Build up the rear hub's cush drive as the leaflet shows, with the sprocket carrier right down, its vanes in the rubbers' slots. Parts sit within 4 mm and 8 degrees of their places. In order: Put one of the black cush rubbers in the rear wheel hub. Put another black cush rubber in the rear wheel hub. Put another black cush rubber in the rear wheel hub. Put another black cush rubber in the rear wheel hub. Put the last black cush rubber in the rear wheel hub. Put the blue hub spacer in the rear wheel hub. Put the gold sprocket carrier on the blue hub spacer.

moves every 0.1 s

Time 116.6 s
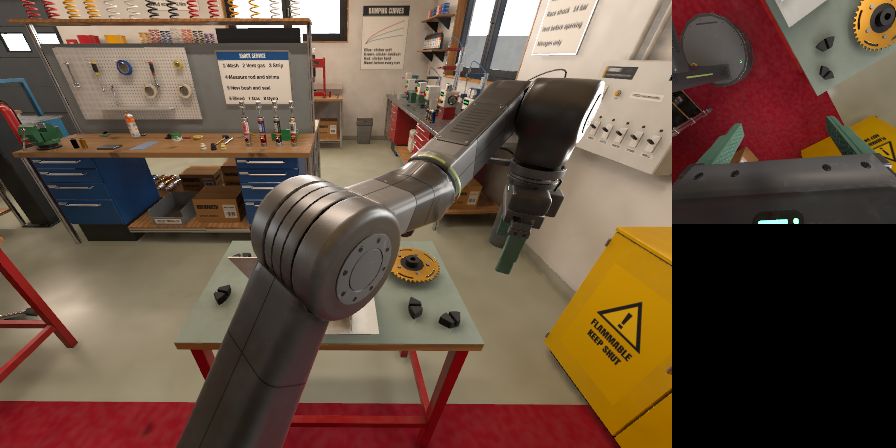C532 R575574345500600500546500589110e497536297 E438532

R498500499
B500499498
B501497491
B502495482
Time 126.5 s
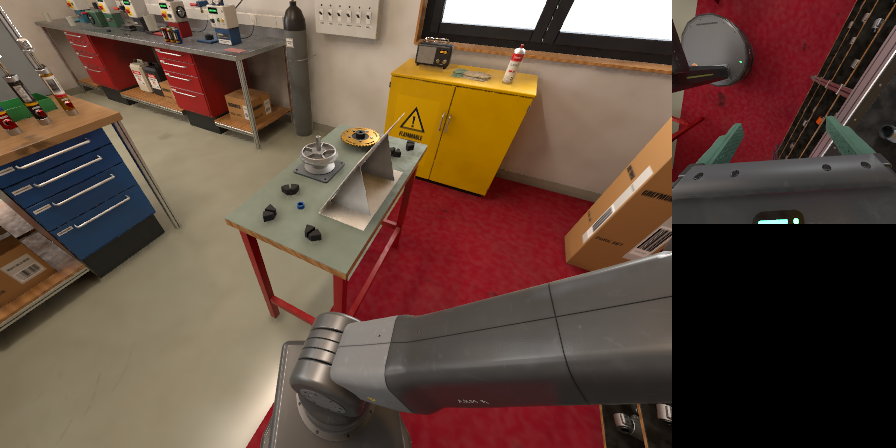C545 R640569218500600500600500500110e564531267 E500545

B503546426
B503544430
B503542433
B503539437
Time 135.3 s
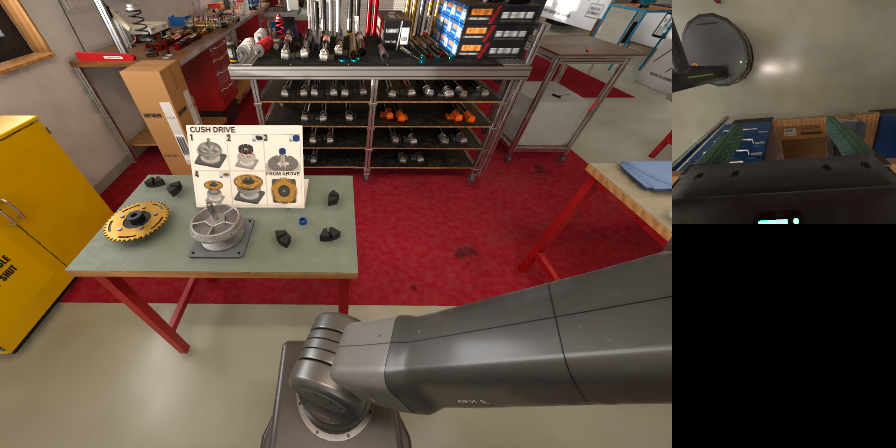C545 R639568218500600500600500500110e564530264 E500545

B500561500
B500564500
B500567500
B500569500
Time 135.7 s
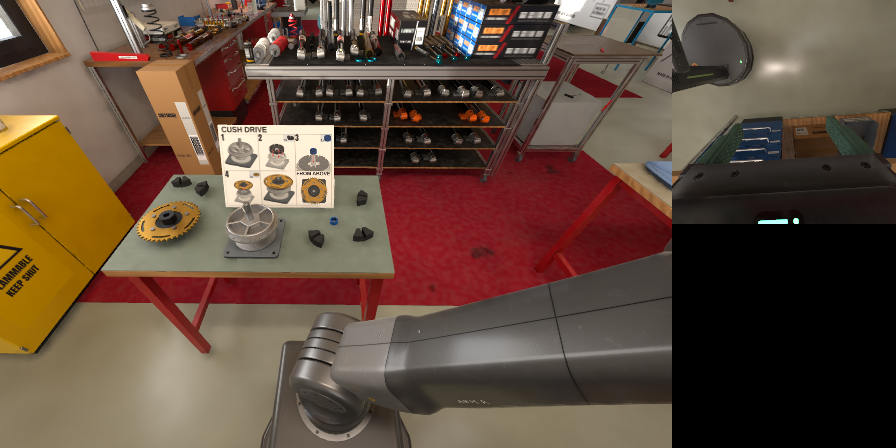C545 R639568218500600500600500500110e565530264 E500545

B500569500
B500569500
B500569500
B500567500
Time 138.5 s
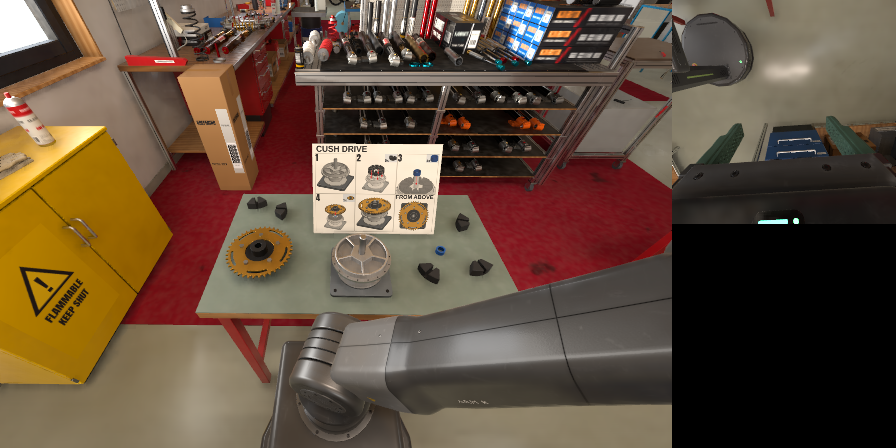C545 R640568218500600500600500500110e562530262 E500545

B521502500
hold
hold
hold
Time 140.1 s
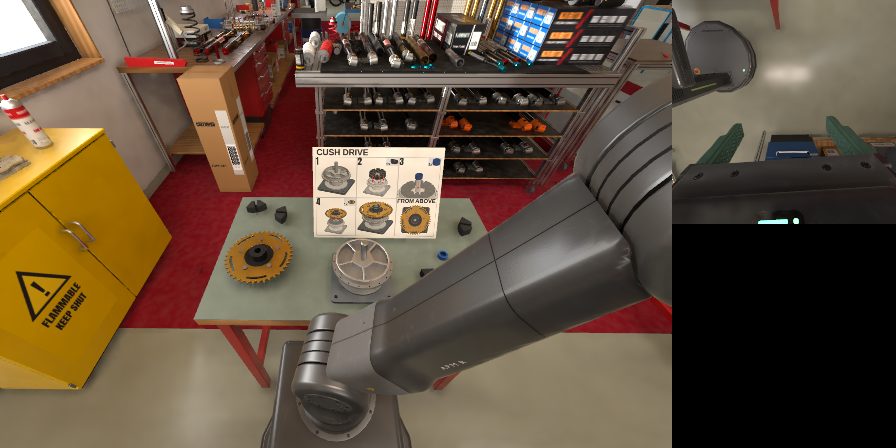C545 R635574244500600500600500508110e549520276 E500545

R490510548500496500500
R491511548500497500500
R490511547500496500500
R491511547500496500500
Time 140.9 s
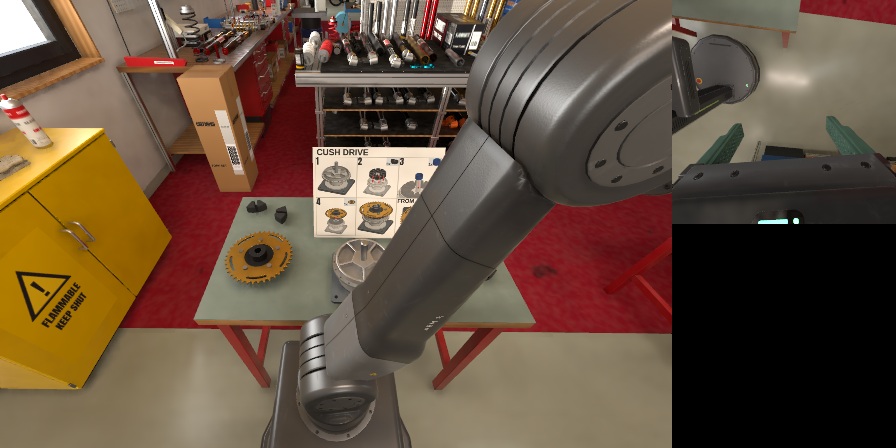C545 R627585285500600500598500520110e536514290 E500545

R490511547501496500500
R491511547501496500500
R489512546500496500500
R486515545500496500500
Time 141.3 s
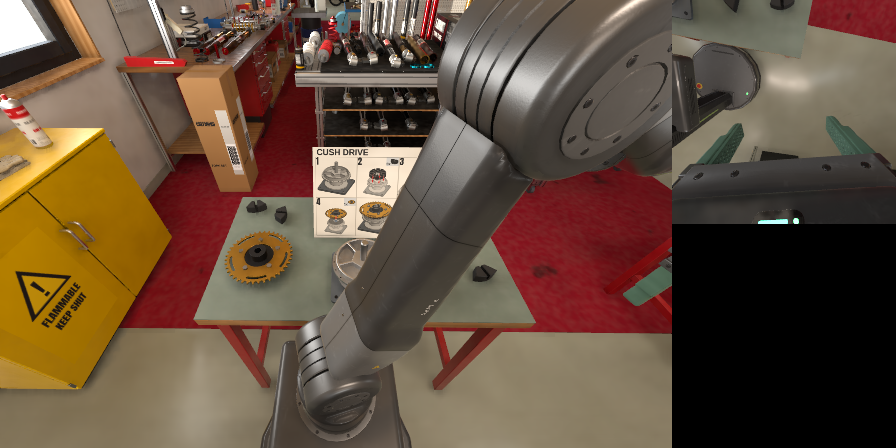C545 R623590306500600500597501526110e533513296 E500545

R482519542501495499500
R479522539501494500500
R478523536500494500500
R477525535500494500500
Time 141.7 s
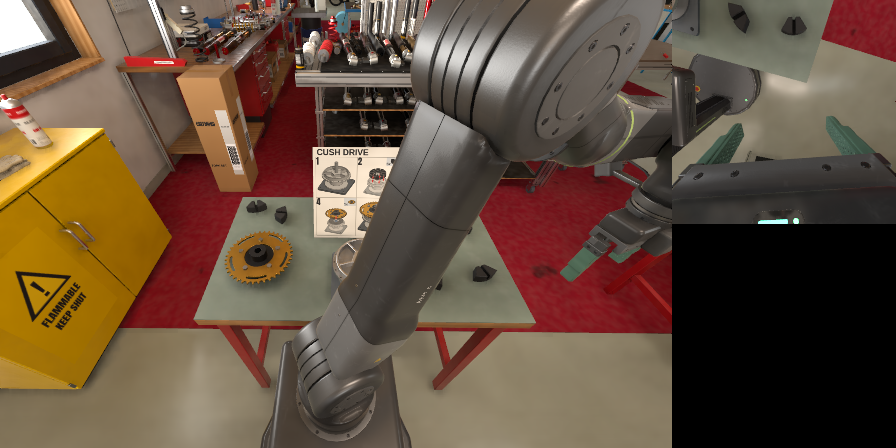C545 R614601323500600500594500534110e529513300 E500545

R475525535501493500500
R475525534501493500500
R476524534500494500500
R476524534500494500500
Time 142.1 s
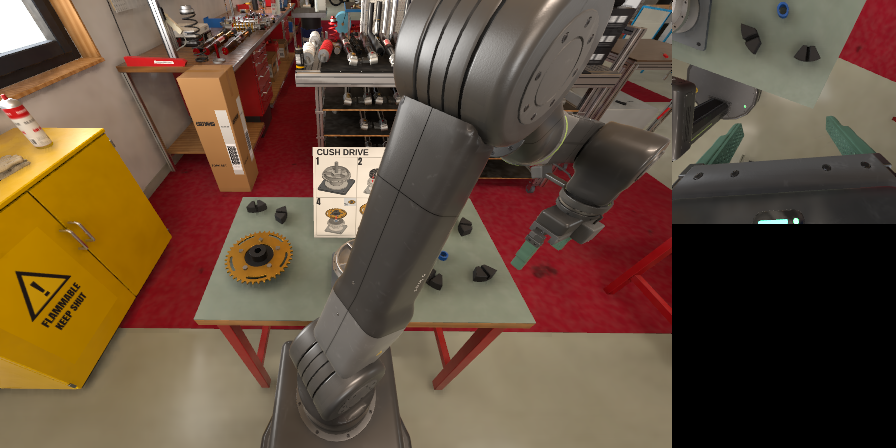C545 R603612338500600500590500543110e527513304 E500545

R476525534501493500500
R476525534501493500500
R477524533501494500500
R478522530500495500500
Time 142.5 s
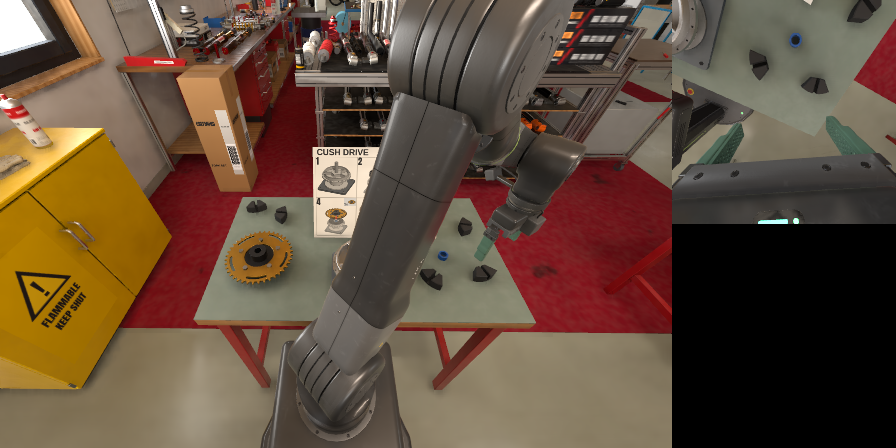C545 R593623353500600500585500552110e527514311 E500545

R480519526500495500500
R483516522501496500500
R488512516501497500500
R491508510
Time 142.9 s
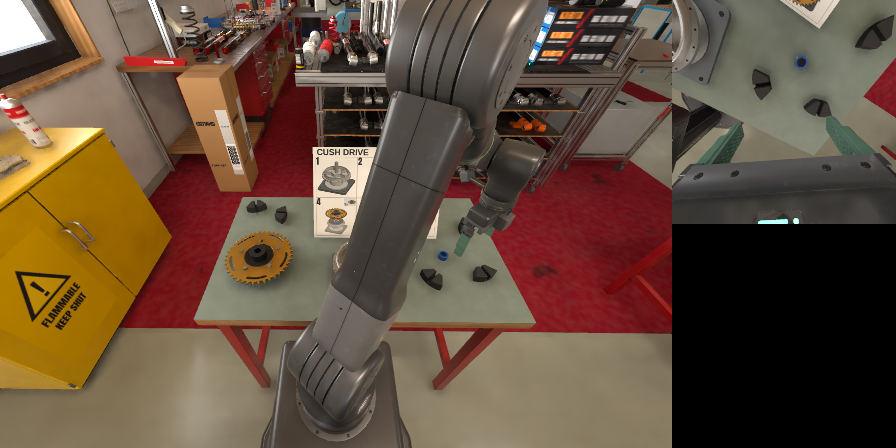C545 R587630362500600500582500557110e527516317 E500545

R495503505500499500500
R498500501
hold
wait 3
R498499499
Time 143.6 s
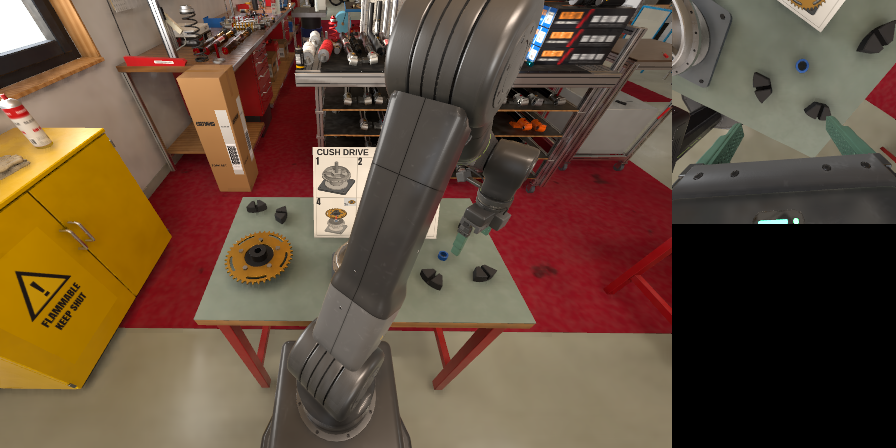C545 R586631363500600500582500557110e527516318 E500545

hold
R499499499
hold
hold
R496504500500499500496
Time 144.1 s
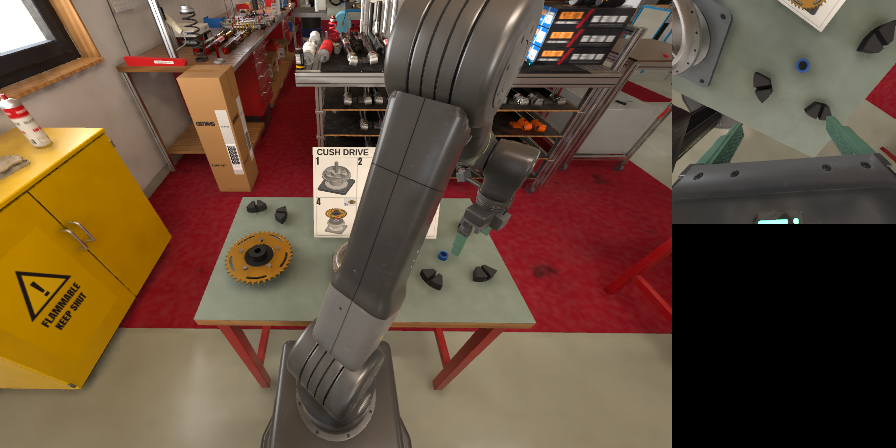C545 R586631363500600500582500557110e527516318 E500545

R492511500500499500488
R488518500500499500500
R485524499500499500475
R481531499500498500500
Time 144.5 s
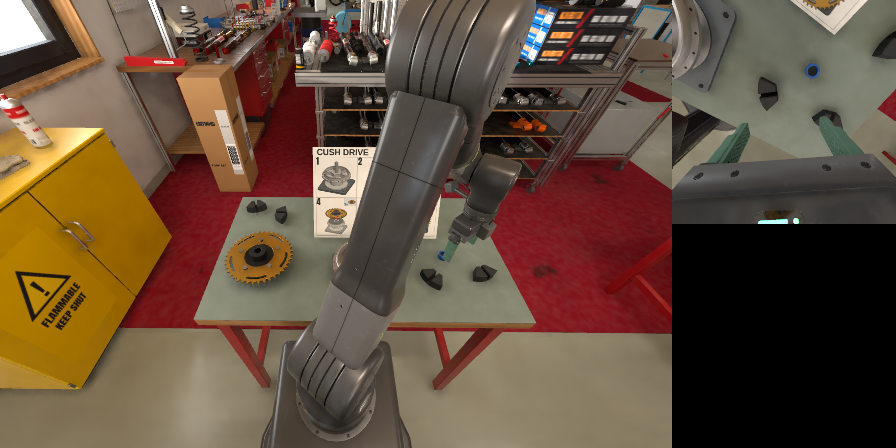C545 R581640363500600500581500559085e528517321 E500545

R478535500501498500484
R479532500501498500500
R483526499500498500496
R488519499
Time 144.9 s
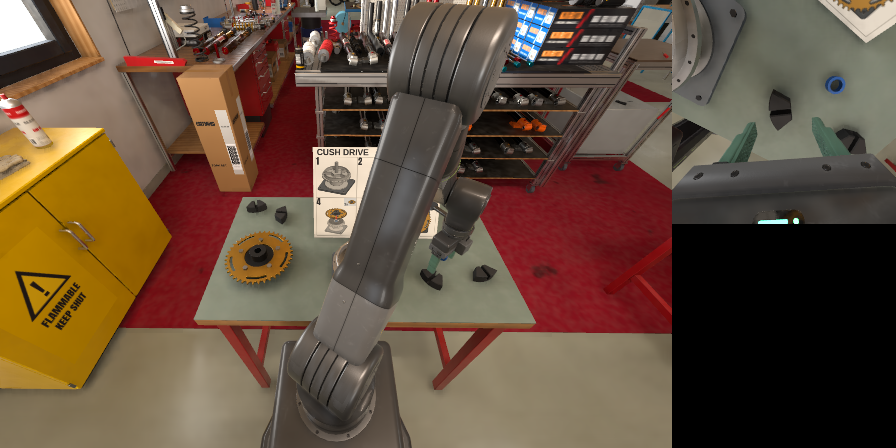C545 R573654363500600500579500561073e529520328 E500545

R491513499
R495507499
hold
hold
hold
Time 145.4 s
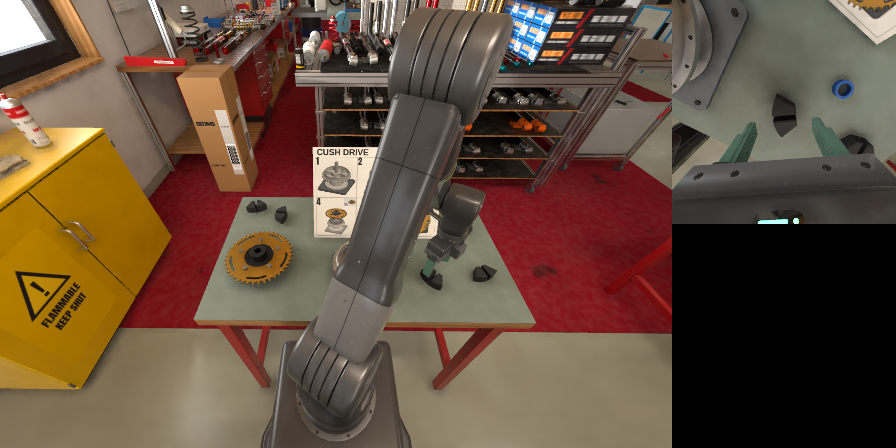C545 R571657363500600500579500561073e530522330 E500545

R499504499500499500496
R500510499500499500490
R501515498
R501517498500500500486
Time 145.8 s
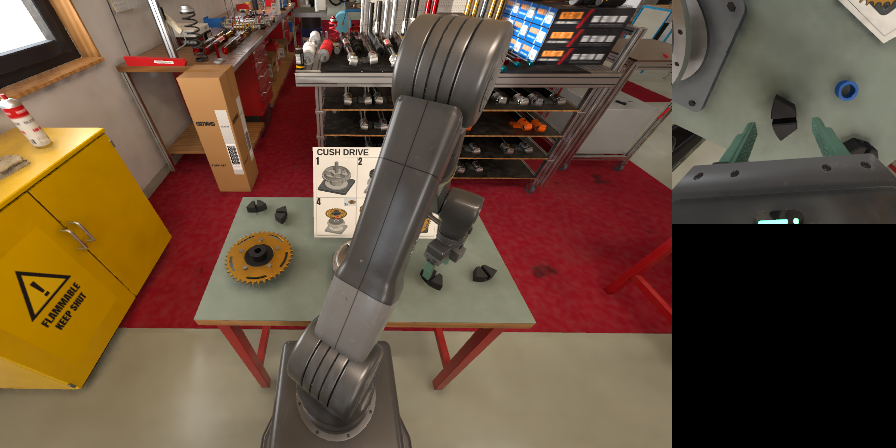C545 R572661362500600500578500562073e532524333 E500545

R500516498
R499513498500499500500
R500509499
R500506499
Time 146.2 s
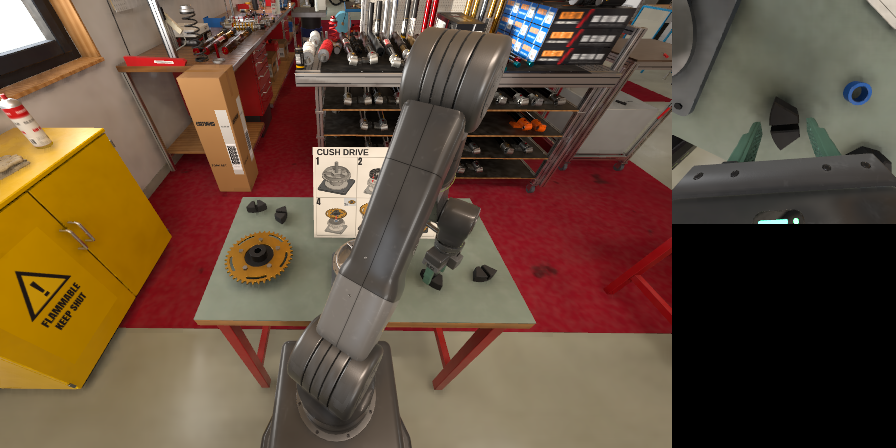C545 R572667362499600500578501563059e535527337 E500545

R500503499
R499501499501500499497
hold
R499499499500500500500
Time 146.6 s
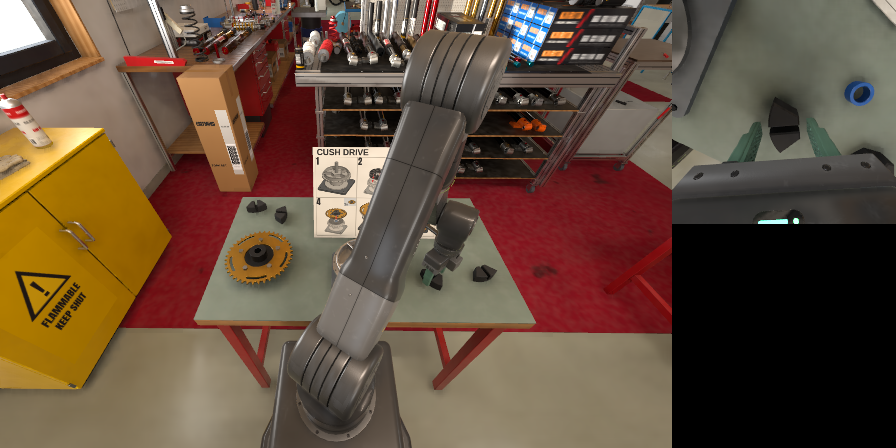C545 R572668362500600501578500563059e535528338 E500545

hold
hold
R499499500500500500474
hold
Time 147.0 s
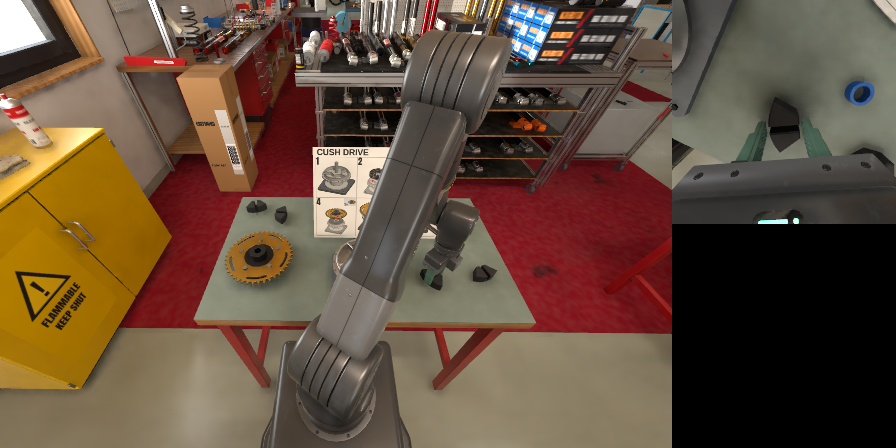C545 R572668362500600500578500563039e535528338 E500545

hold
hold
hold
R499493499
R499485499
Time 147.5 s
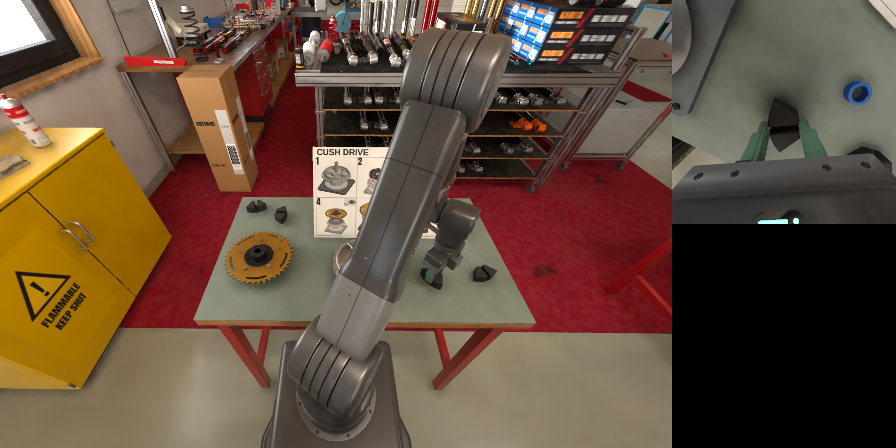C545 R572666362500600500578500563039e535527337 E500545

R498477499
R498471498500499500500
R498463499
R497458499500499500500
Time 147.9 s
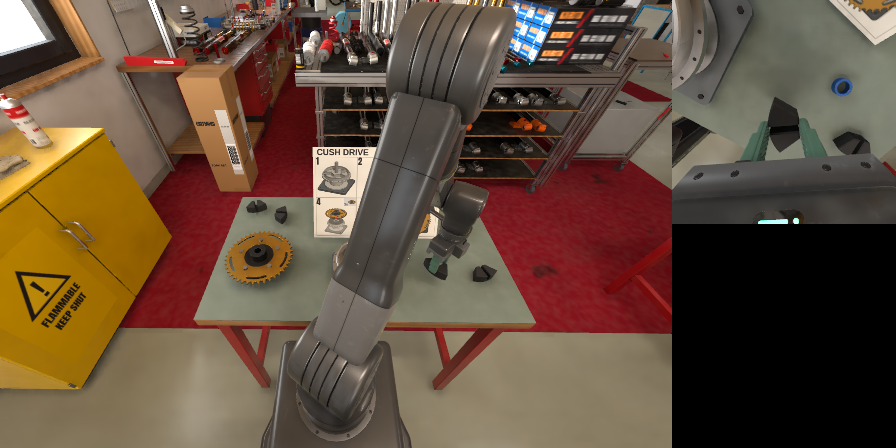C545 R571652361500600500577500564039e529520328 E500545

R493456498
R488456497500498500500
R480460497500497500500
R471467497500496500500
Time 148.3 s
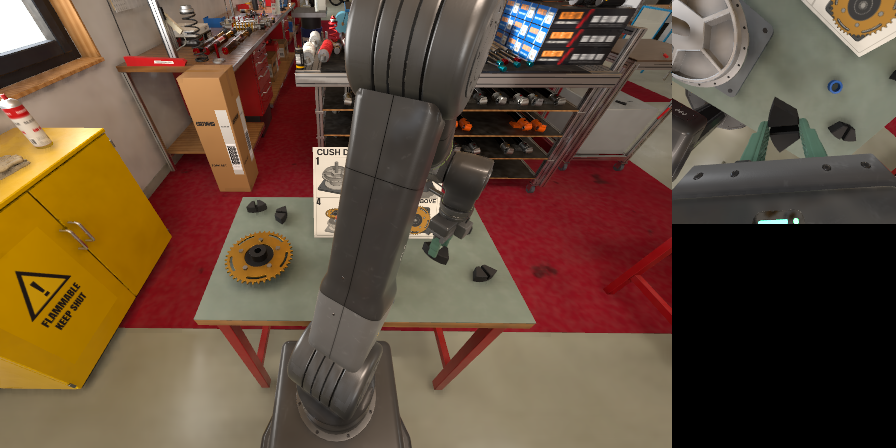C545 R565634361500600501575499566039e518513314 E500545

R463477496500495500500
R458486495500495501500
R456492495500495501500
R455495495500495500500
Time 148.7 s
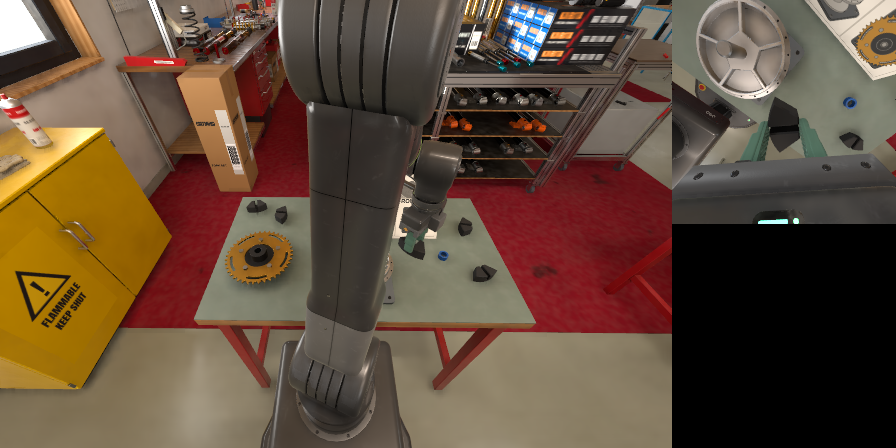C545 R546628359500600500569499572039e507509302 E500545

R455495495500495500500
R455495495500494501500
R456495495500494501500
R457496496500495501500
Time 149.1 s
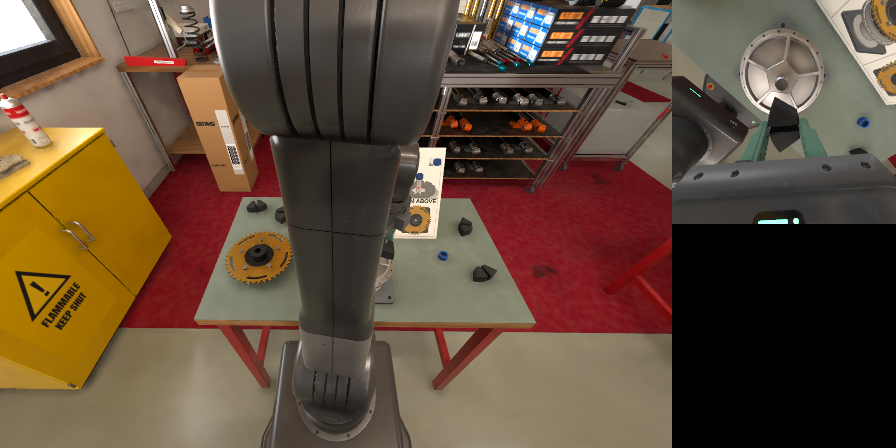C545 R527625356501600500563499578039e501508291 E500545

R462496497500496501500
R468496497500496501500
R476497498500497501500
R484499499500498501500
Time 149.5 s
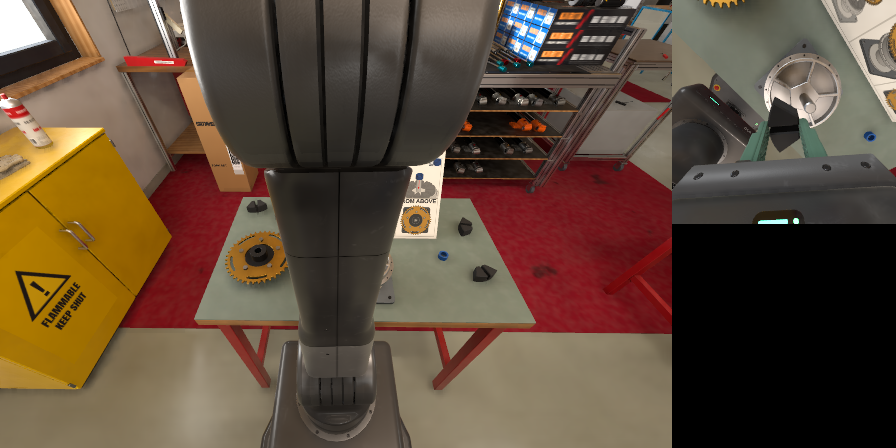C545 R514624355500600500559500581039e500508284 E500545

R491500500
hold
R500499500
hold
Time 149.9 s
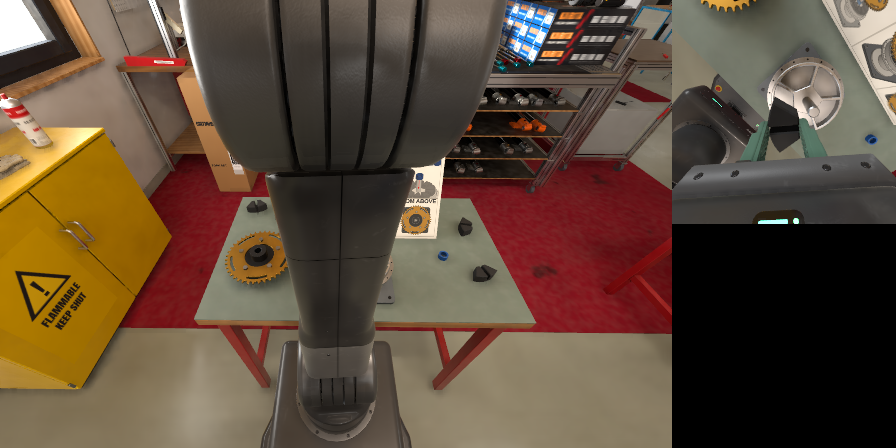C545 R513624355500600500558500581039e501508284 E500545

R500501500
R500506500
R500511500
R500518500
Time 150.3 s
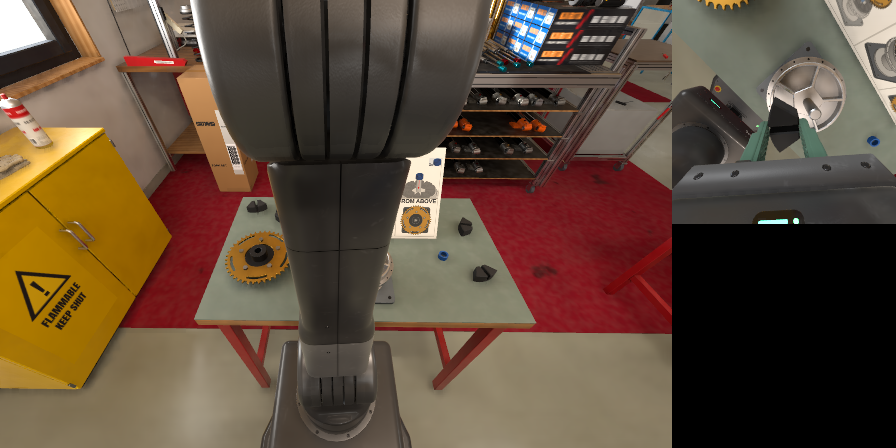C545 R513628355500600500558500581039e500508286 E500545

R500524500
R500525500
R500522500500501500500
R500518500
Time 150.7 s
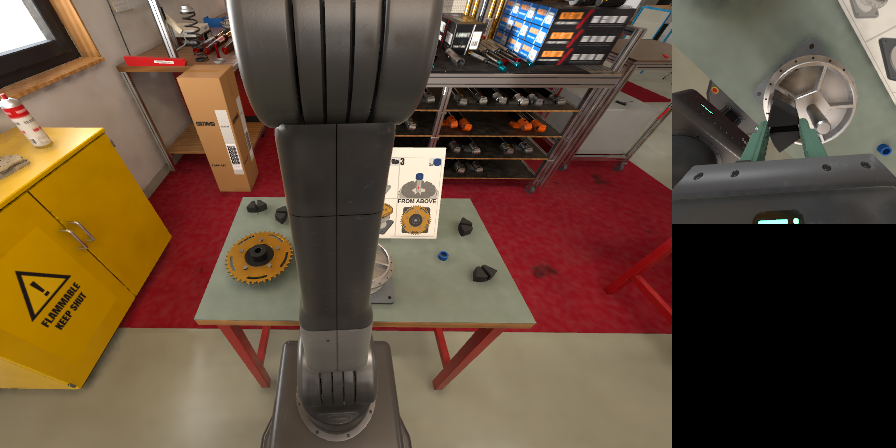C545 R513638355500600500559500581039e500508296 E500545

R500515500
R500512500
R500508500
hold
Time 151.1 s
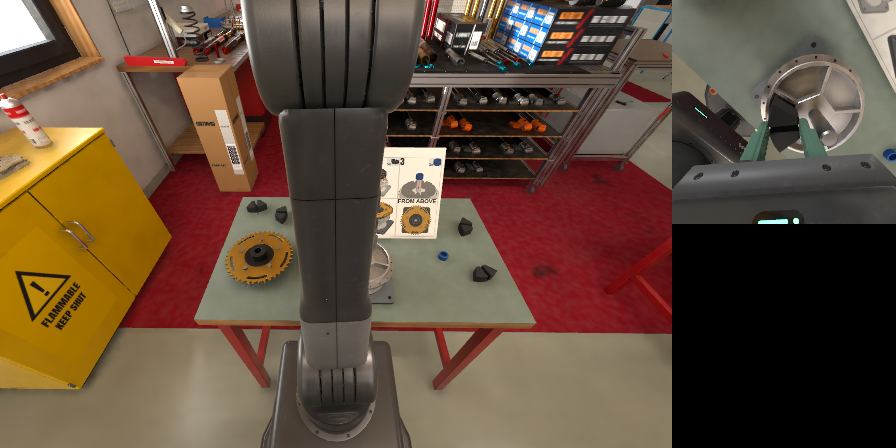C545 R513643355500600500559500581039e499509303 E500545

hold
R500500500
hold
hold
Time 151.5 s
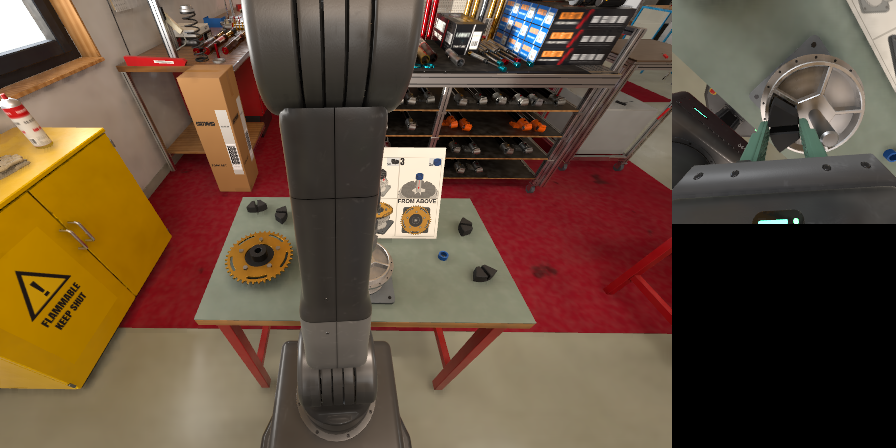C545 R513643355500600500559500581039e499509303 E500545

R500501500
R499503500
R499505499
R500506499
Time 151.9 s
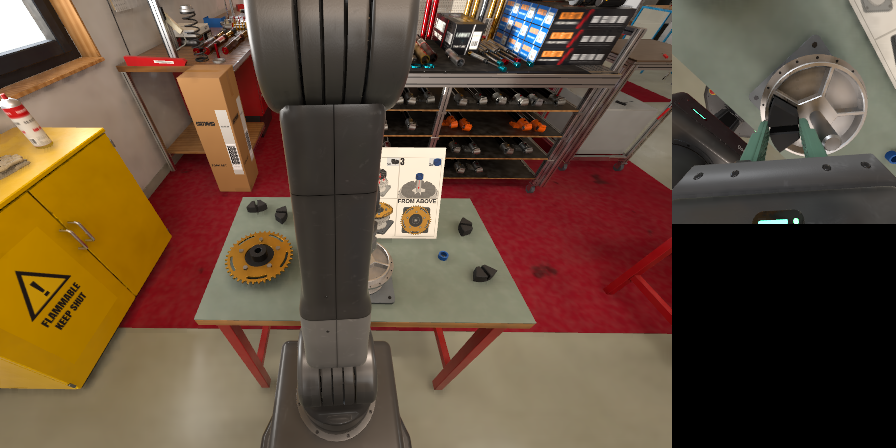C545 R513645355500600500559500581039e499509305 E500545

R500507500
R500507500
R500510500
R501511500
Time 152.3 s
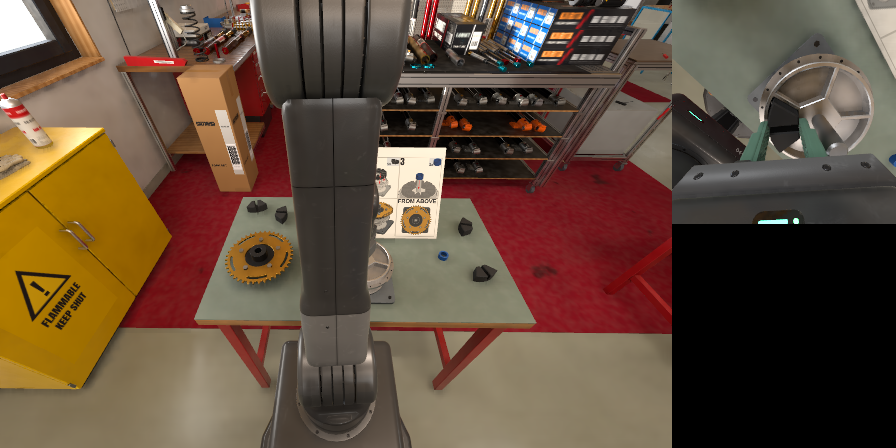C545 R513648355499600500559500581039e499510309 E500545

R500506500
R500503500
R500502500
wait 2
R501501500500500499514
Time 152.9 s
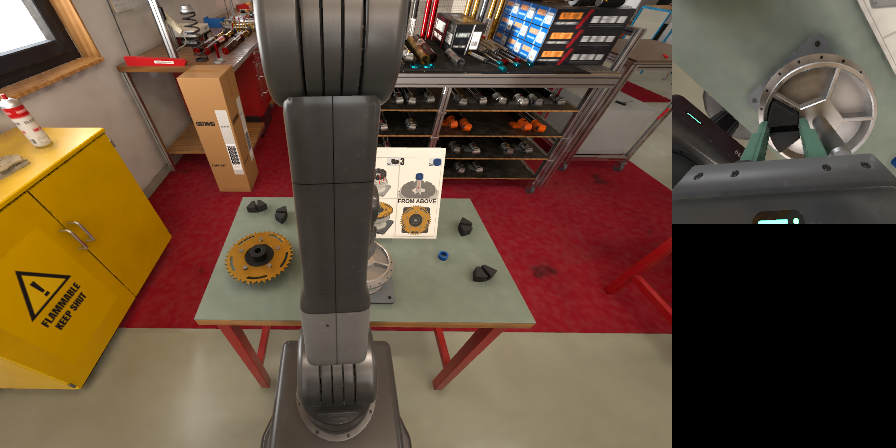C545 R512649355499600500559500581039e499511311 E500545

R501500500500500499506
hold
R501499502
R501499502
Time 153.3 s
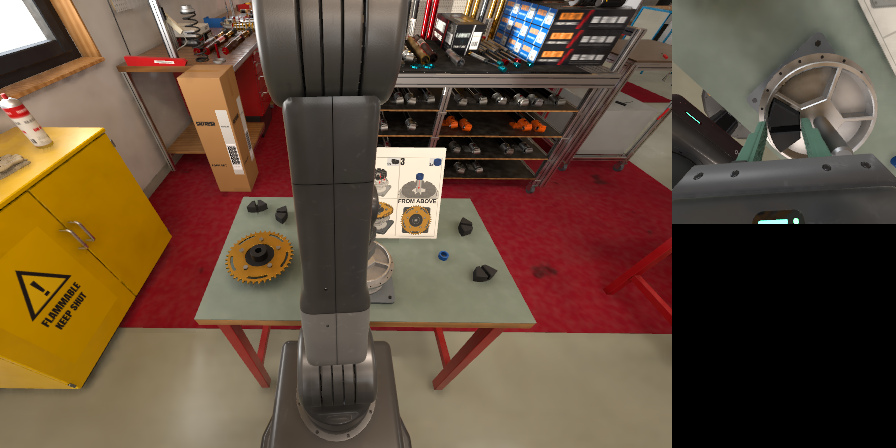C545 R513649355500600501559500581045e499511311 E500545

R500499499
R500497499
R500494499
R500490500
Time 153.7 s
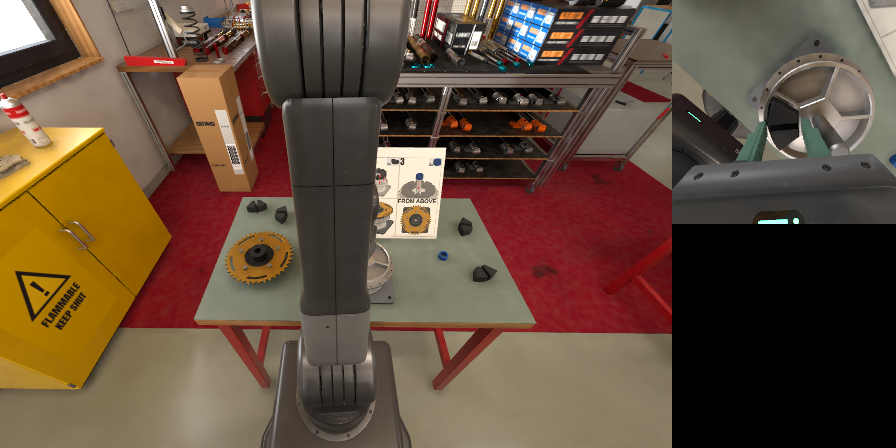C545 R513648355500600501559500581045e499510309 E500545

R500485499
R499477498
R499471498
R499467498
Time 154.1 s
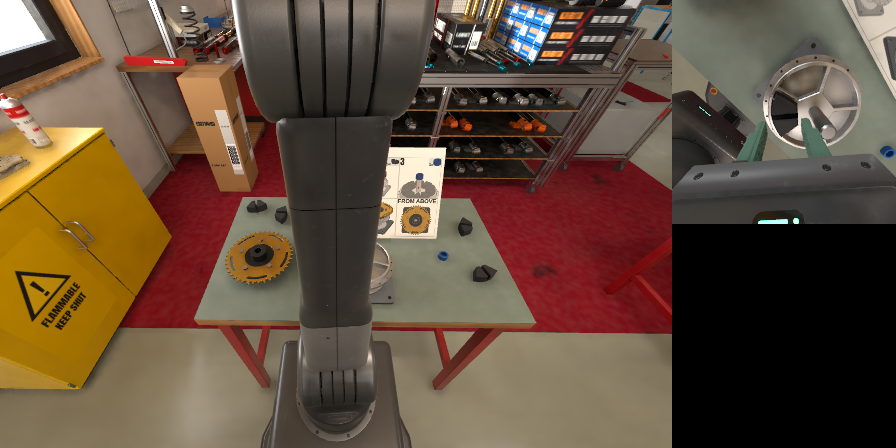C545 R512638355500600501559500581045e500508297 E500545

R500468500
R500481500
R500494500
hold
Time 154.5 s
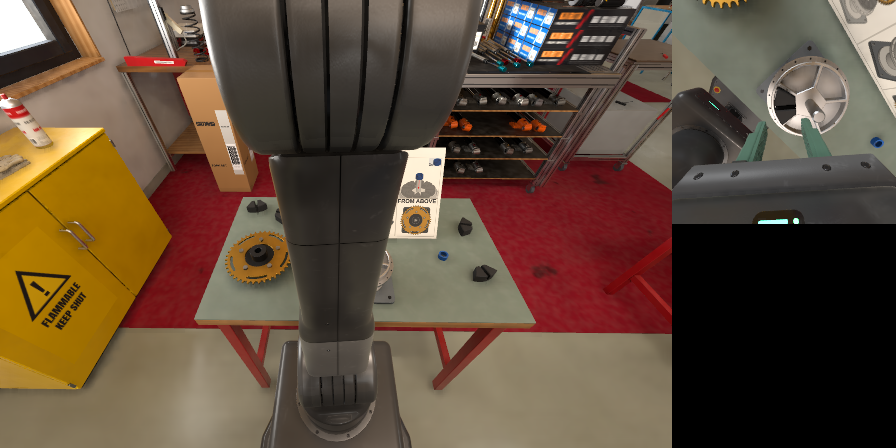C545 R512629355500600501559500581045e500508288 E500545

hold
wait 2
R500501500
R501501501
hold
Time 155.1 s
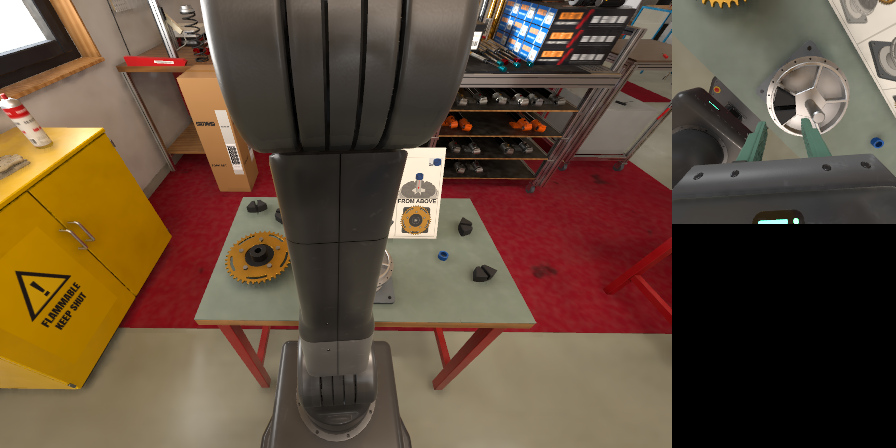C545 R513630355500600500559500581045e500508288 E500545

hold
hold
R506500500500498500503
R514501501500496500505
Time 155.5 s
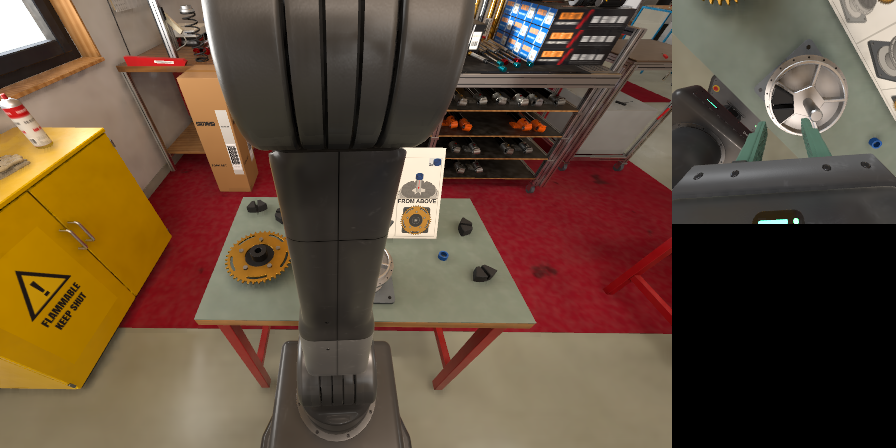C545 R515630355500600500557500582045e500508289 E500545

R522500502500494500500
R529500503500492500510
R537500503500491500500
R543501503500489499504
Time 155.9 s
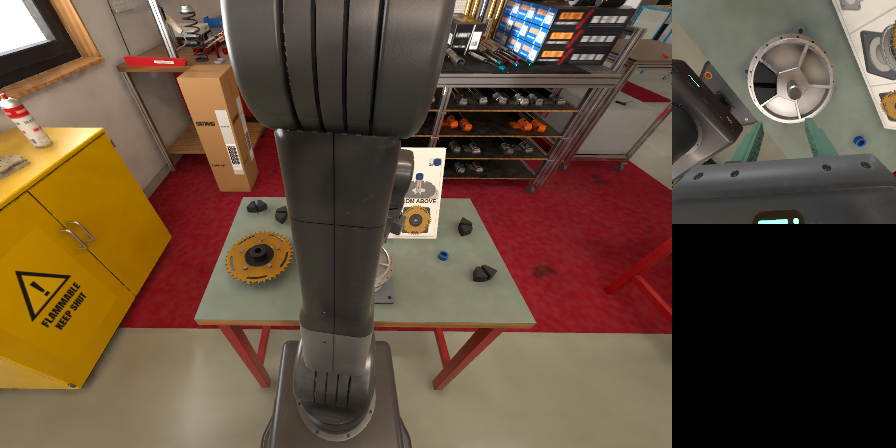C545 R529630356499600500547500589059e501508293 E500545

R547504504500487499500
R549506505500486499500
R550508505500487499500
R550510505500487499503
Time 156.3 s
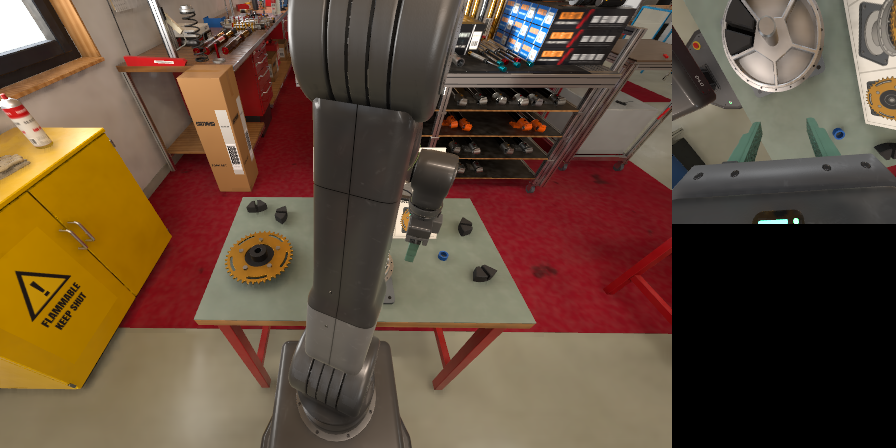C545 R550633359499600500528500596062e508510305 E500545

R549512505500487499500
R548514506500487499500
R548515506500487499500
R547515506500487499500
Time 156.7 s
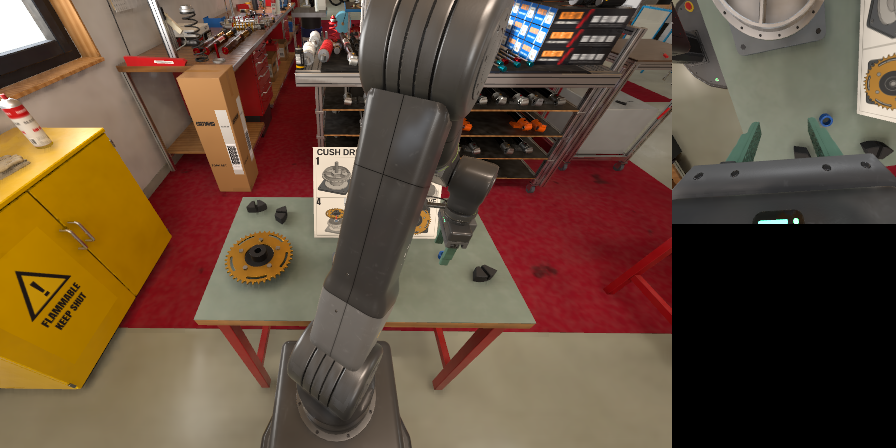C545 R572639361499600500508500600062e521514317 E500545

R547515507500487499500
R547515507500487499500
R548515506500488499500
R547515505500488499500
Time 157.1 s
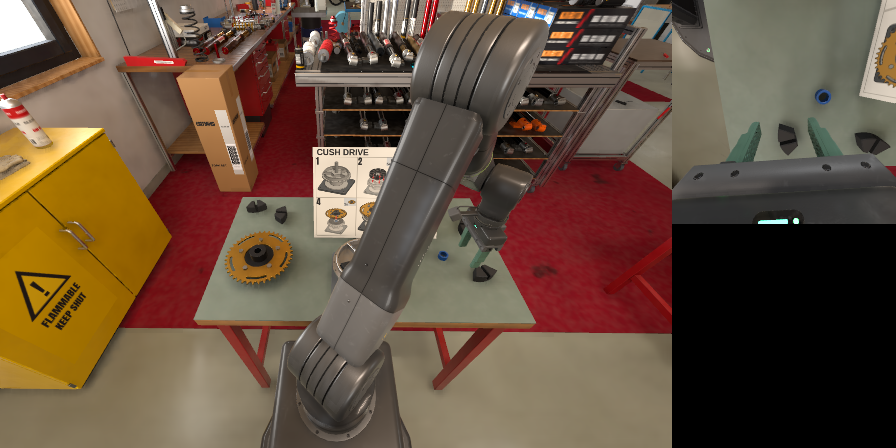C545 R593646364499600500488500599062e536522326 E500545

R544516505501488499500
R540516505501489499503
R532517504500491499500
R522519502500494499500
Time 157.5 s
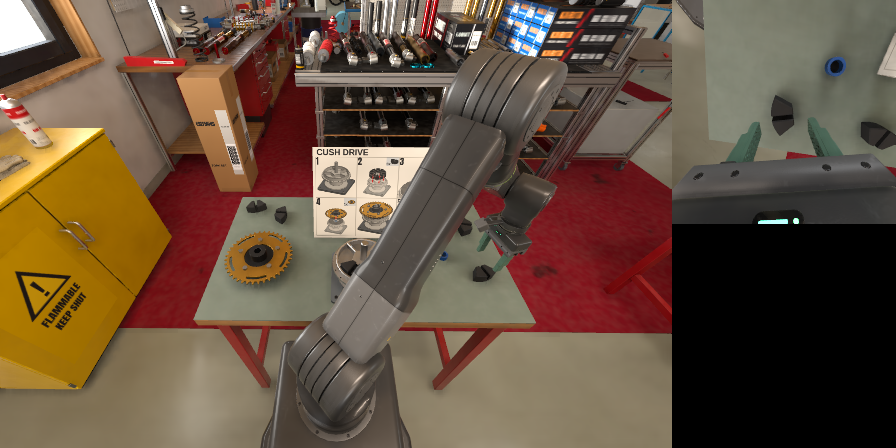C545 R609654366499600500473500596062e549531332 E500545

R511518500
R502514500
R499507500
R499502499
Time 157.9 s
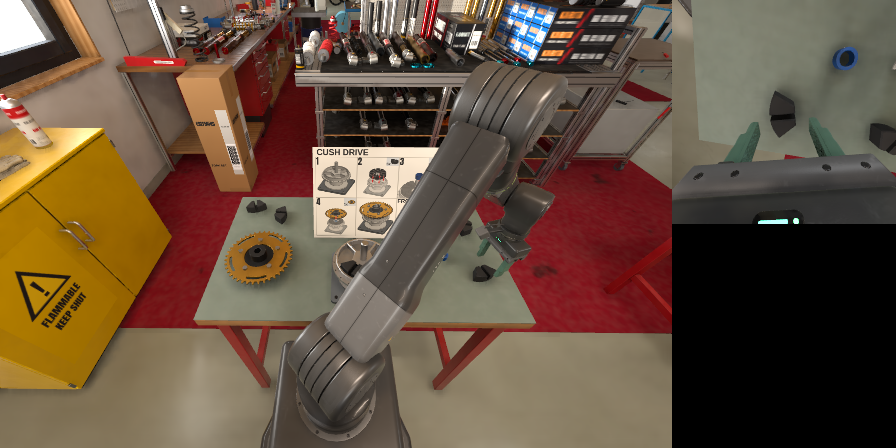C545 R611659367500600500472500596065e553535335 E500545

hold
R499499499500499500500
hold
R499499500500500500500
hold
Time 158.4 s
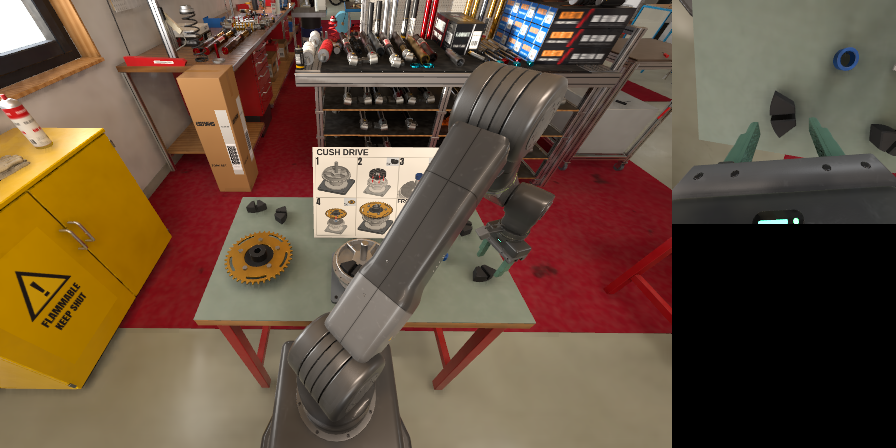C545 R611659367500600500471500596065e553536335 E500545

hold
R499499499
hold
hold
R499498499
R498498498
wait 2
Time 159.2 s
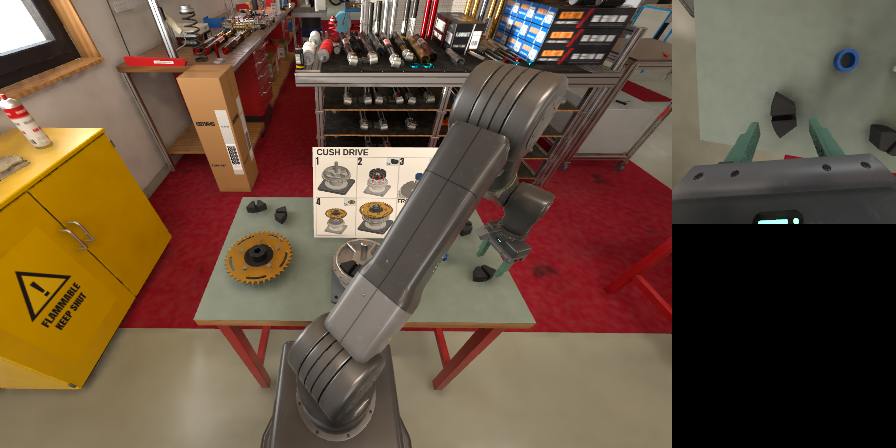C545 R611659366500600500471500596065e553535335 E500545

hold
R500505499500500500495
R500512499500500500491
R499515499
